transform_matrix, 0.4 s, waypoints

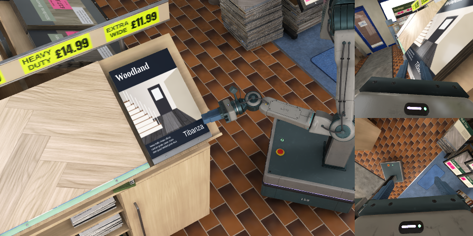R 353 -530 1421, 0 0 -100, 0 -100 0, 110. L 531 470 980, 85 48 -20, 39 -85 -36, 31. Camera 265 1579 2372, 21 -60 -77, -96 -27 -5
right matrix: 1.000 0.000 -0.002 0.353 0.000 -1.000 0.000 -0.530 -0.002 0.000 -1.000 1.421; gripper: 0.110
left matrix: 0.347 0.391 0.853 0.531 -0.232 -0.845 0.482 0.470 0.909 -0.365 -0.203 0.980; gripper: 0.031

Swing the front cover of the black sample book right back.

right matrix: 1.000 0.000 -0.001 0.353 0.000 -1.000 0.000 -0.531 -0.001 0.000 -1.000 1.421
left matrix: 0.425 0.427 0.798 0.562 -0.287 -0.773 0.566 0.394 0.859 -0.469 -0.207 0.979
